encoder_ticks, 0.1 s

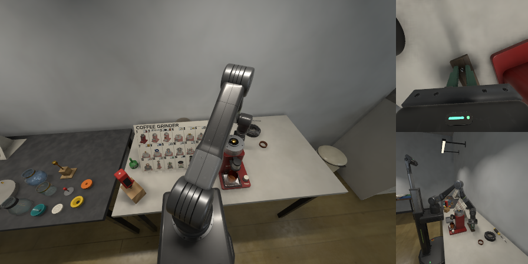R joints 30 66 76 0 37 80, 510 -339 36, 1 -1 -100, -94 34 -1, 16. Torso joints 535. Base. Camera -88 -9 817, 69 -6 -73, -8 -100 0
2393,2801,2911,2046,2474,2958,16,535,0,0,2048

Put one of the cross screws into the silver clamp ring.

2394,2802,2909,2047,2479,2957,23,535,0,0,2048
